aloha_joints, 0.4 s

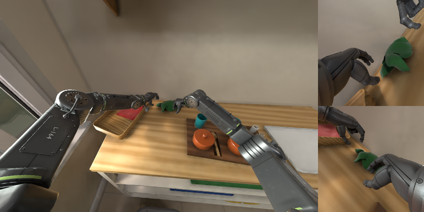R joints 58 26 -56 82 49 -62 36, 635 -68 939, -4 25 -97, 97 23 2, 26, tips 12 20 104, 20 58 105, 5 58 105, -8 34 55, -18 33 50. L joints 90 21 -129 61 107 11 3, 726 76 927, 42 -29 -86, -71 48 -51, 43, tips 12 -11 104, 20 -67 105, 5 -67 105, -8 -33 55, -18 -33 50. Torso joints 740. Base. Head 4 42. Camera 139 6 1417, 74 5 -67, 7 -100 0
[1.571, 0.370, -2.246, 1.068, 1.876, 0.195, 0.060, 0.54, 0.012, -0.011, 0.104, 0.020, -0.067, 0.105, 0.005, -0.067, 0.105, -0.008, -0.033, 0.055, -0.018, -0.033, 0.050, 1.004, 0.460, -0.971, 1.429, 0.863, -1.088, 0.621, 0.33, 0.012, 0.020, 0.104, 0.020, 0.058, 0.105, 0.005, 0.058, 0.105, -0.008, 0.034, 0.055, -0.018, 0.033, 0.050, 0.740, 0.000, 0.000, 0.000, 0.070, 0.732]

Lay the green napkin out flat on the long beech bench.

[1.481, 0.325, -2.200, 0.968, 1.778, 0.217, 0.106, 0.54, 0.012, -0.012, 0.104, 0.020, -0.067, 0.105, 0.005, -0.067, 0.105, -0.008, -0.033, 0.055, -0.018, -0.032, 0.050, 1.004, 0.460, -0.971, 1.429, 0.864, -1.088, 0.621, 0.33, 0.012, 0.019, 0.104, 0.020, 0.059, 0.105, 0.005, 0.059, 0.105, -0.008, 0.034, 0.056, -0.018, 0.033, 0.051, 0.740, 0.000, 0.000, 0.000, 0.070, 0.732]
